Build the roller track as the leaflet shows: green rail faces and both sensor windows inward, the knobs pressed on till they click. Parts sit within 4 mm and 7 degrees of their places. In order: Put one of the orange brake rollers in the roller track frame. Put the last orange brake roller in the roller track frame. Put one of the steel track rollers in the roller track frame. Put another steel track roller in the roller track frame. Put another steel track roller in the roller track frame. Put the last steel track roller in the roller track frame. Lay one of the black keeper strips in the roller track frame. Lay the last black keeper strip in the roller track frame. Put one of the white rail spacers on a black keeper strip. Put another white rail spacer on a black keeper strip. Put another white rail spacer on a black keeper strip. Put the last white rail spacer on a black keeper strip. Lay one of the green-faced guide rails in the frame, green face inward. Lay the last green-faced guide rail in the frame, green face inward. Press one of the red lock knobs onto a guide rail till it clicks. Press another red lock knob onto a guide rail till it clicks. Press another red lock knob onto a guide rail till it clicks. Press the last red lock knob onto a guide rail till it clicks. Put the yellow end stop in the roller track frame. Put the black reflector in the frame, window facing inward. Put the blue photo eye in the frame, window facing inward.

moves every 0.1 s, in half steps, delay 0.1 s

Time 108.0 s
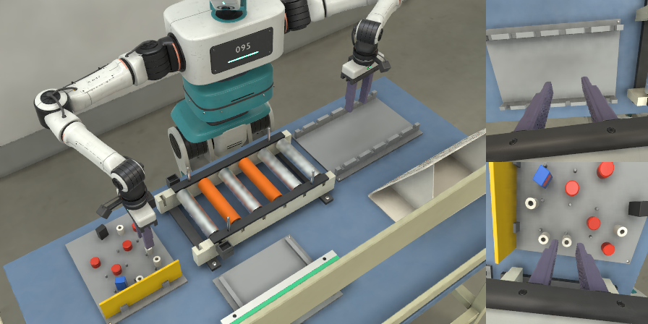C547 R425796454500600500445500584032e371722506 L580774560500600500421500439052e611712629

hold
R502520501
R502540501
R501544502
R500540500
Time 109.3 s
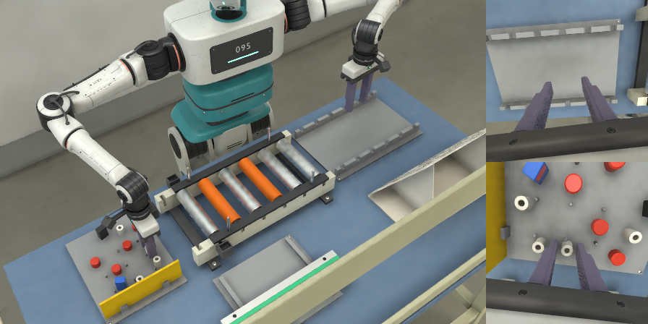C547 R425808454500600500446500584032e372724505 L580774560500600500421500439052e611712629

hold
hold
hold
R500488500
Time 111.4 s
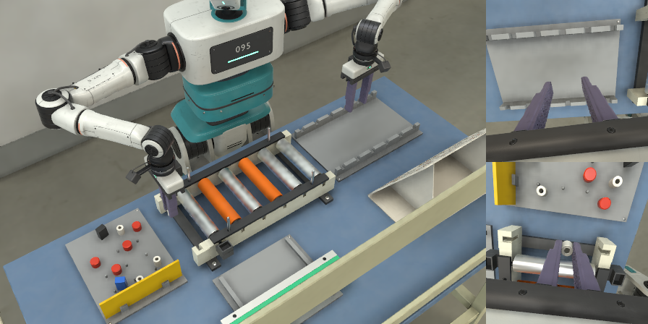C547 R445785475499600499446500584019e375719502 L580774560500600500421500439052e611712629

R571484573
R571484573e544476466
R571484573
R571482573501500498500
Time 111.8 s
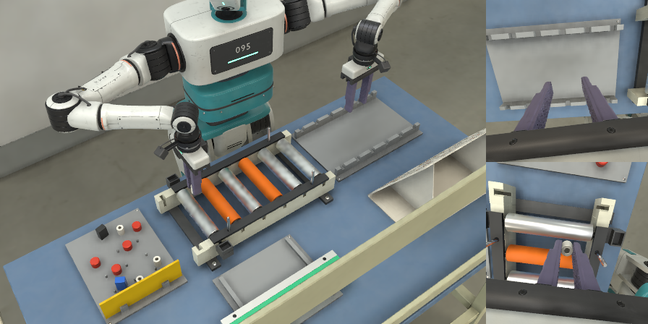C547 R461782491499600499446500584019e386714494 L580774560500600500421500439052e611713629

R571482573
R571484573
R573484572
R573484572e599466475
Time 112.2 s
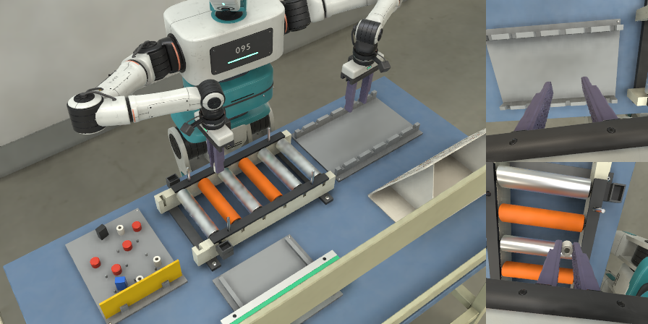C547 R477778508500600499446500584019e405708486 L580774560500600500421500439052e611713628

R571484573e601464483
R571484573e606470492
R571484573e606474500
R573484572e607474510
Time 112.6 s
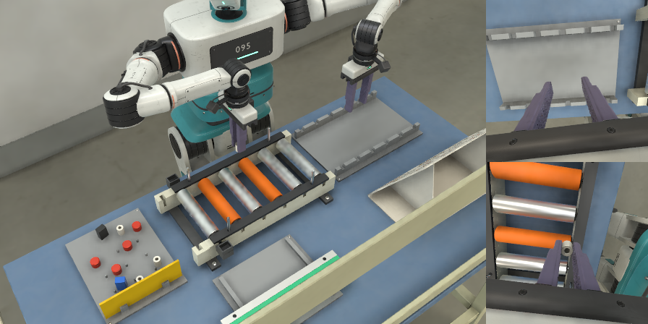C547 R492775524499600499446500584019e430701485 L580774560500600500421500439052e611712629

R571486573e605478517
R571490571e601482525
R567494566e592486529
R550504550e565494523
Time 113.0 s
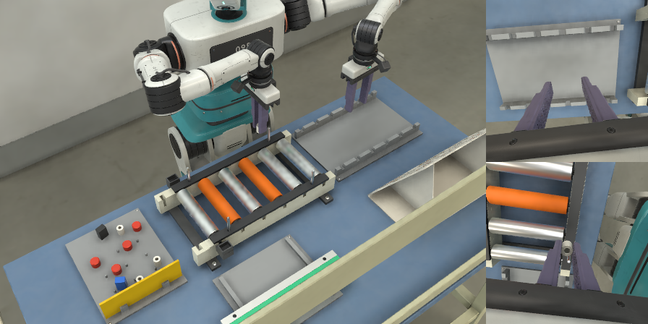C547 R508772540499600499446500584019e453696490 L580774560500600500421500439052e611712629

R529514529
R512512511
R503504503
hold
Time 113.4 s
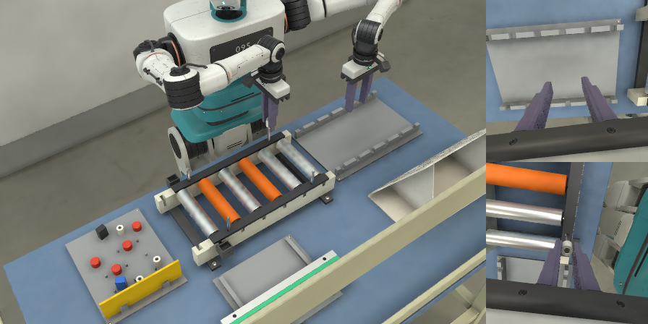C547 R512774544500600500446500584019e458696492 L580774560500600500421500439052e611712629

hold
R498506499
R498512499
R498514501
R500516500
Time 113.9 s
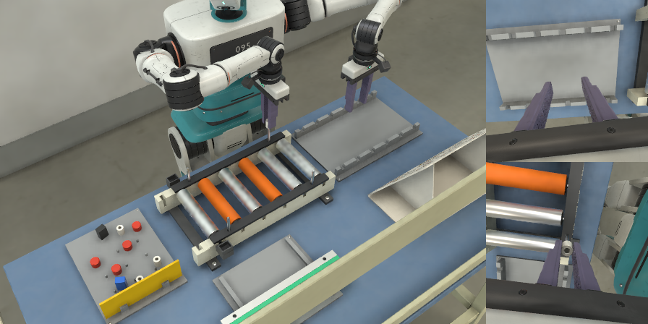C547 R512776544500600500446500584019e458697492 L580774560500600500421500439052e611712629

R500532500
R500550500
R500554500
R500548500
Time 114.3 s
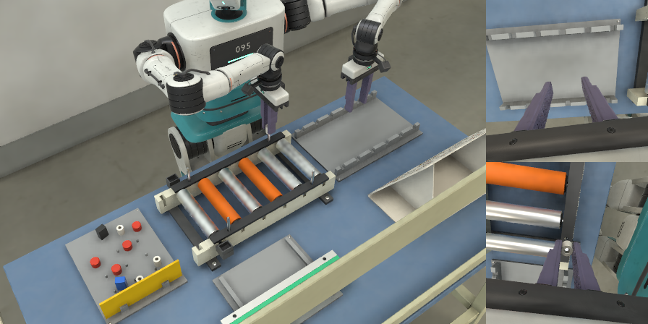C547 R511784544500600500446500584019e461702491 L580774560500600500421500439052e611712629

R500532500
R500518500
hold
hold
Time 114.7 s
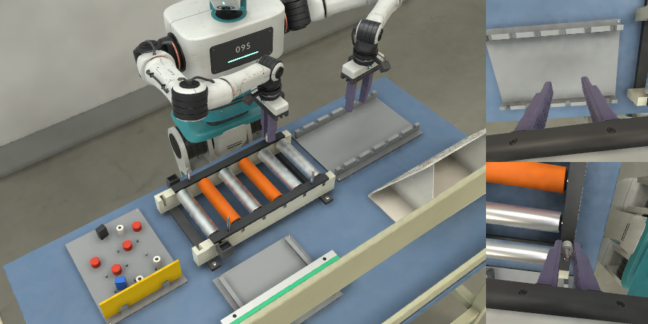C547 R512790544500600500446500584019e461705491 L580774560500600500421500439052e611712629

R500502500500500500515
R500502500500500500513
hold
hold
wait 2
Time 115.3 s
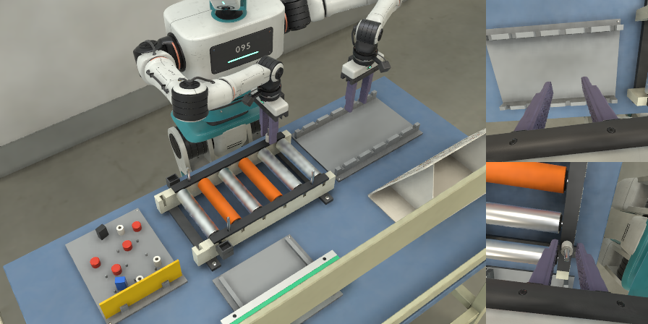C547 R512791544500600500446500584032e461705491 L580774560500600500421500439052e611712629

R500494500
R500466500
R497436497
R490420486
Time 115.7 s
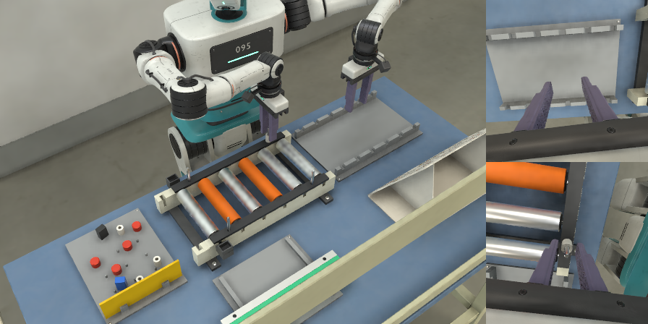C547 R512785544500600500446500584032e461703491 L580774560500600500421500439052e611712629

R475422470
R455452446
R441486428e403500474
R434506417
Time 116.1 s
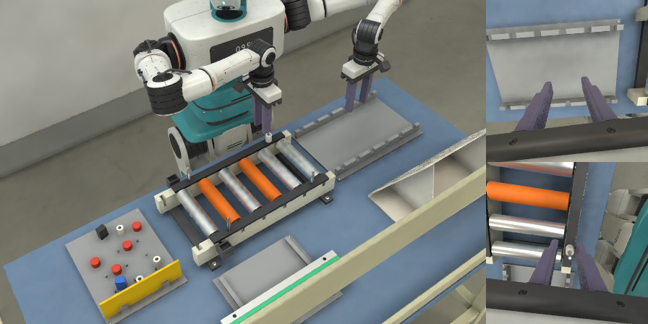C547 R504772535501600500446501584032e449697488 L580774560500600500421500439052e611712629

R432512416
R432516416
R432518416
R432516416
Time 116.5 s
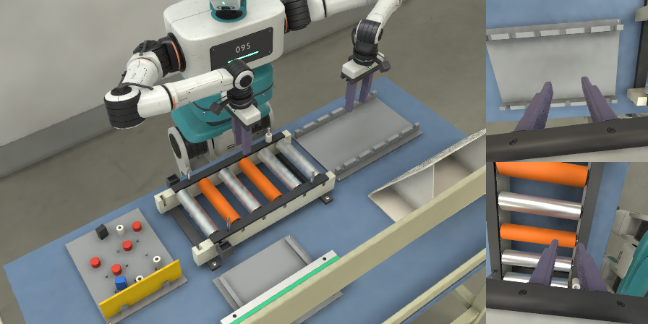C547 R487776514501600500446500584032e418704484 L580774560500600500421500439052e610713629

R432516416
R432516416e409524523
R432516416e419520528
R432514416e429522529
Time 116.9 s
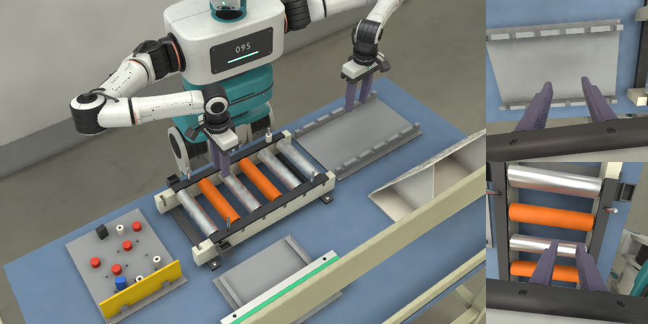C547 R472779495501600500446500584032e397711489 L580774560500600500421500439052e611713629

R432514416e436524529
R432516416e446522528
R432518418e458514527
R434518417
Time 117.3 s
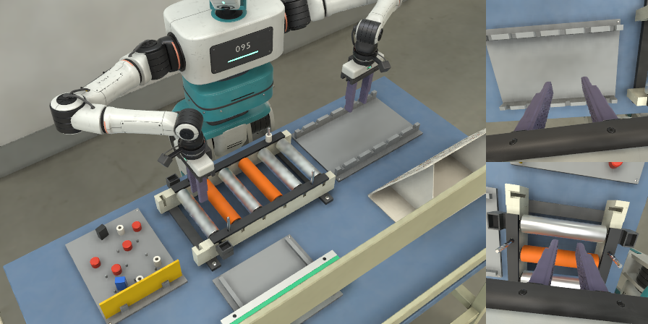C547 R457783477501600501446500584032e384715495 L580774560500600500421500439052e611712629

R434516415
R432520416
R434524417
R437530419
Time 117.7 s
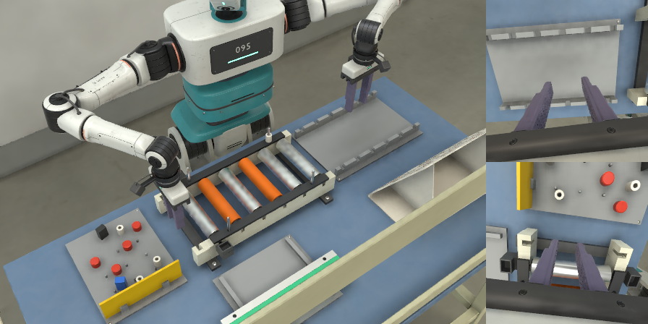C547 R444787460501600501446500584032e380718499 L580774560500600500421500439052e611713629

R438536424
R452540443
R473538464
R489522482
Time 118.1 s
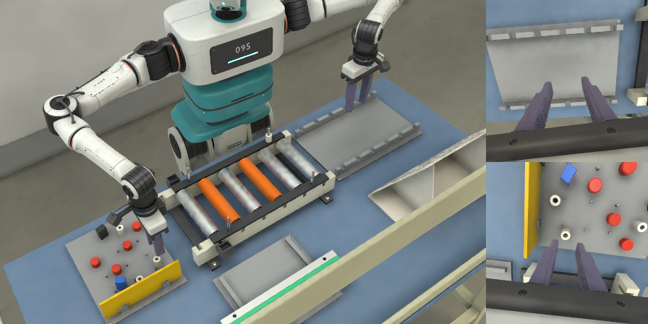C547 R432795446501600501446500584032e379720499 L580774560500600500421500439052e610713629

hold
hold
hold
hold
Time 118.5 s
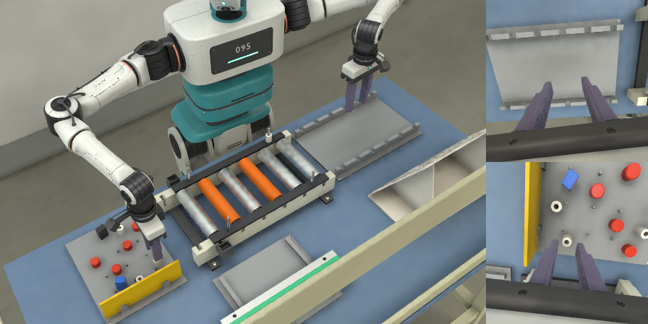C547 R431796445500600500446500584032e379721499 L580774560500600500421500439052e611713629

hold
R502520499
R502540499
R500546500
R500540500e505504496
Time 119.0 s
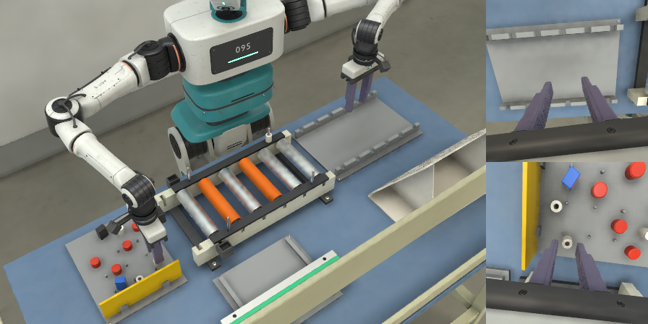C547 R432802444500600500446500584032e380723498 L580774560500600500421500439052e611713629

R501530502e505500496
R502518499500500500500
R500508500
R500502500
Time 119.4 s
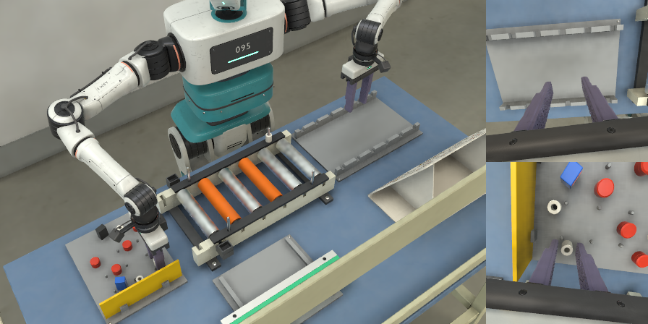C547 R432808444500600500446500584032e381723497 L580774560500600500421500439052e611713629

R500500500500500500478
hold
hold
hold
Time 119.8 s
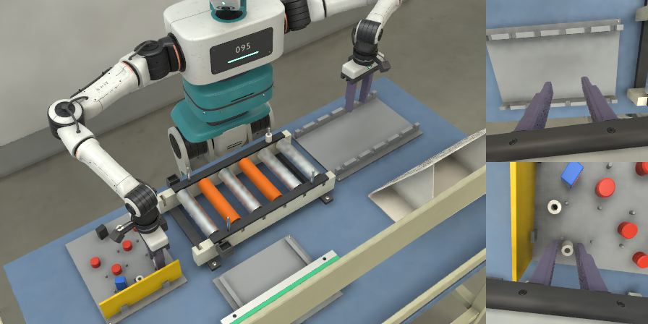C547 R432808444500600500446500584024e381723497 L580774560500600500421500439052e611713629

R500496500
R500480500
R500458500
R500442500
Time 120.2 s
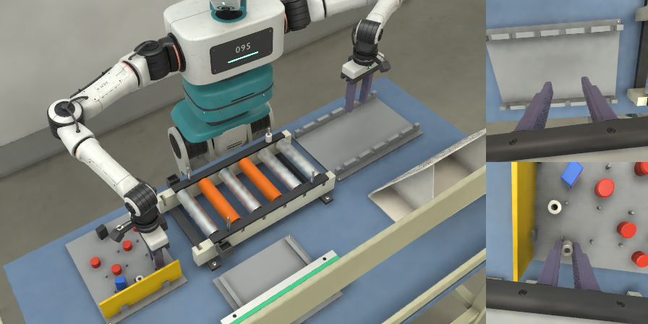C547 R432805444500600500446500584019e380722498 L580774560500600500421500439052e611713629

R501436502
R500444500
R498458501
R500478500
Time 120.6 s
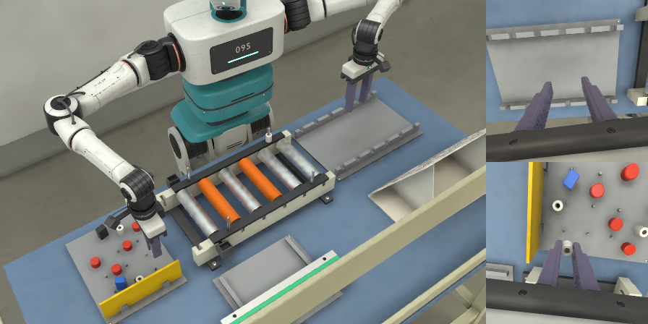C547 R432792445500600500446500584019e379720499 L580774560500600500421500439052e611713629

R500494500
hold
hold
R510492528
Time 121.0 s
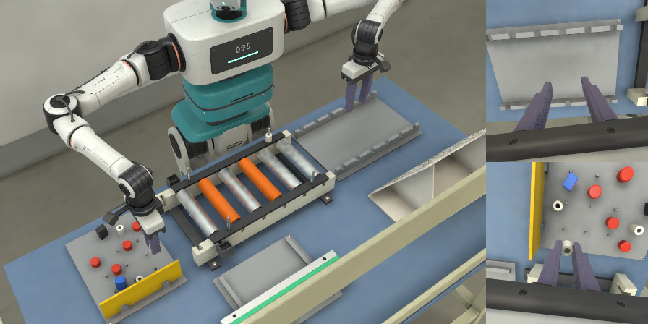C547 R432790444500600500446500584019e380719499 L580774560500600500421500439052e611713629

R519480559
R525472578
R530470587
R531468591
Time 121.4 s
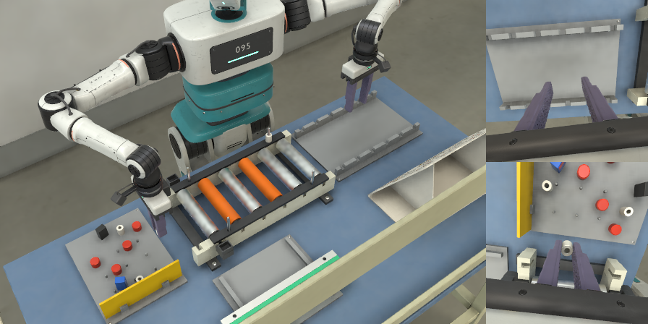C547 R437785460500600499446501584019e375719503 L580774560500600500421500439052e611713629

R531468593
R531468593
R531470593e501488502
R531468593e502482499
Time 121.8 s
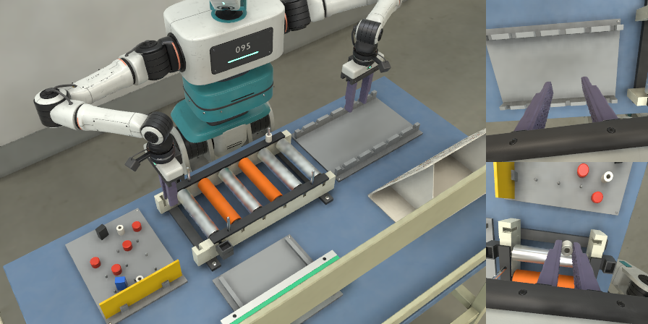C547 R444778481500600499446501584019e373718505 L580774560500600500421500439052e611712629

R531468593
R530472589
R528480581
R521500558
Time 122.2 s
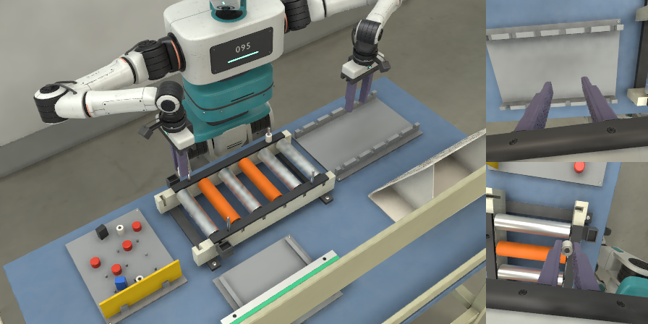C547 R449772498500600499446501584019e374715504 L580774560500600500421500439052e611712629

R512516534
R504514515
R501504504
hold
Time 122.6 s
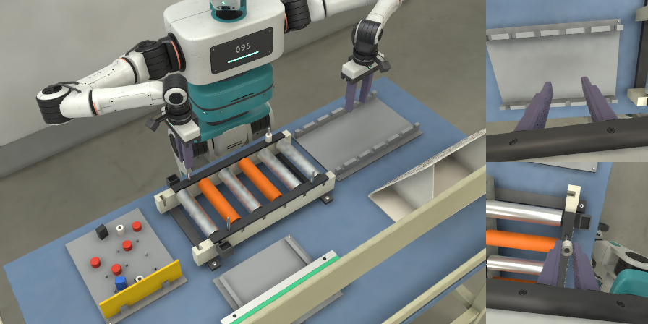C547 R451774504500600500446500584019e377714502 L580774560500600500421500439052e611712629

hold
R500506500
R500510500
R500514500
R500518500
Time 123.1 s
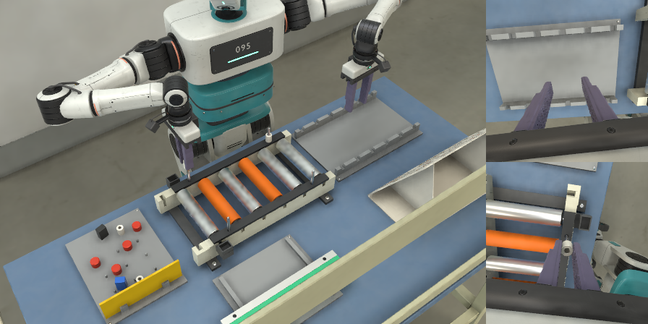C547 R451776504500600500446500584019e377715502 L580774560500600500421500439052e611712629

R500532500
R500548500
R500552500
R500546500
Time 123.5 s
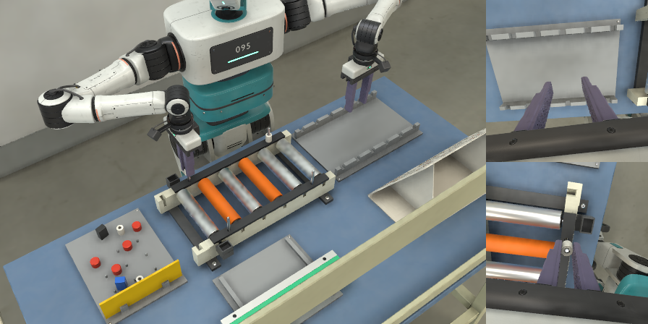C547 R451786504500600500446500584019e376718501 L580774560500600500421500439052e611712629

R500532500
R502518499
R500508500
hold
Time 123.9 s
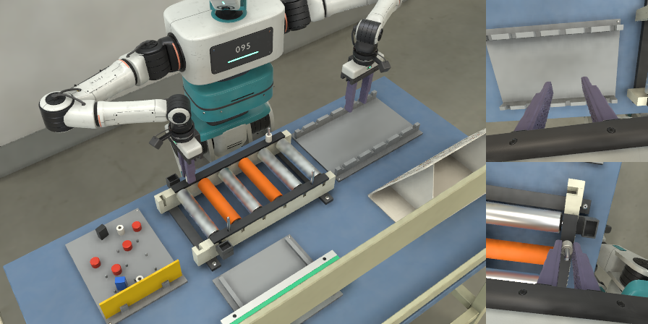C547 R452790504500600500446500584019e376719501 L580774560500600500421500439052e611712629

hold
R500502500500500500514
R500502500500500500513
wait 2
R500484500
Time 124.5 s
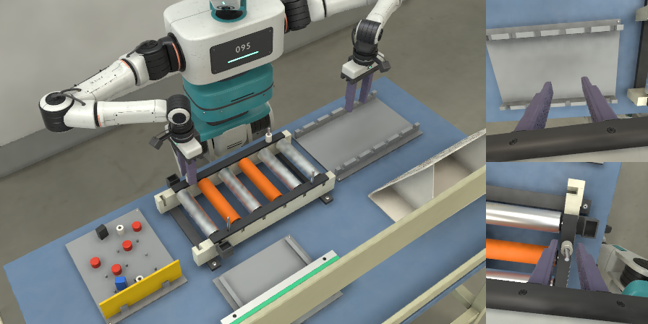C547 R451791504500600500446500584033e376720501 L580774560500600500421500439052e611712629

R500456500
R494434495e494476508
R485426490
R469444480
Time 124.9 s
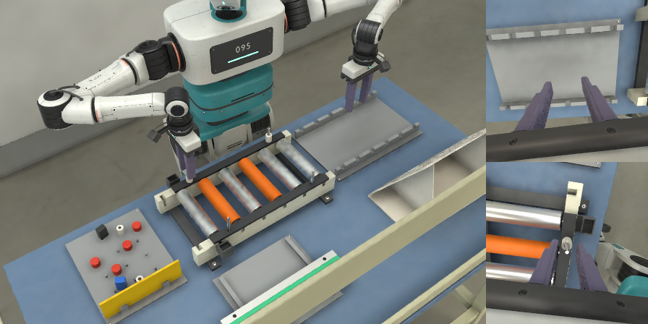C547 R451780504500600500446500584032e375716503 L580774560500600500421500439052e611712629

R448480465
R433512455
R425530451
R423538450
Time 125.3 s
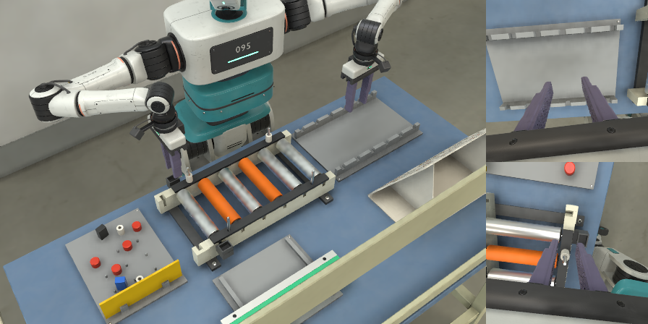C547 R439777496501600501446500584032e365722515 L580774560500600500421500439052e611712629

R424542447
R424542447
R422540448
R422540448
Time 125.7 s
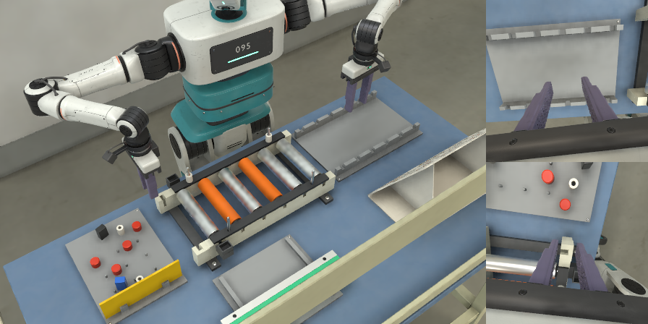C547 R422786484501600501446500584032e358726526 L580774560500600500421500439052e611712629

R425542449e491514528
R432538453
R445530460
R461520474
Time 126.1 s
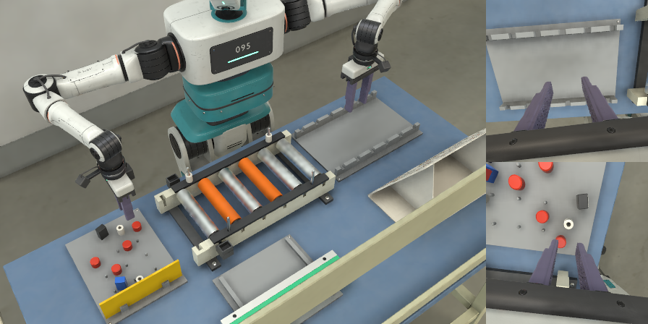C547 R406795474501600501446500584032e356728530 L580774560500600500421500439052e611712629

R484508488
hold
hold
hold
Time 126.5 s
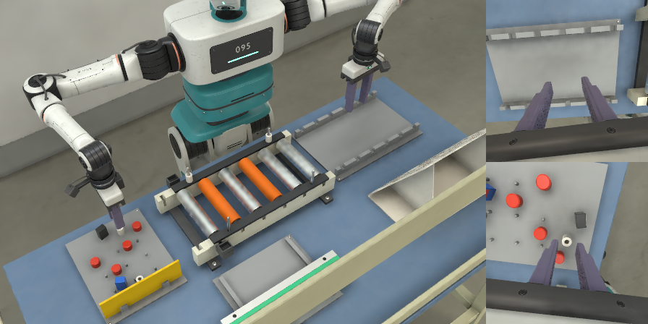C547 R403796471500600500446500584032e356728530 L580774560500600500421500439052e611712629

R500520500
R500540500
R500544500
R500538500
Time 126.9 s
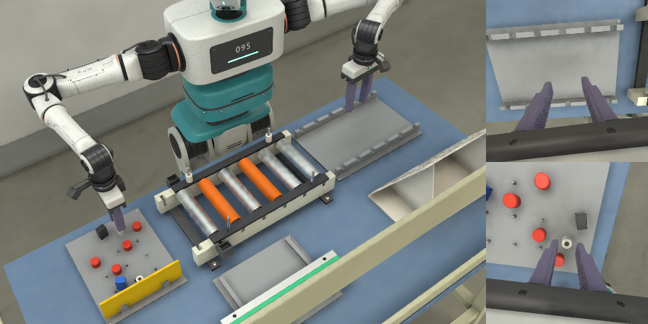C547 R403802471500600500446500584032e357727530 L580774560500600500421500439052e611712629

R500530500
R500520500
R500510500
hold
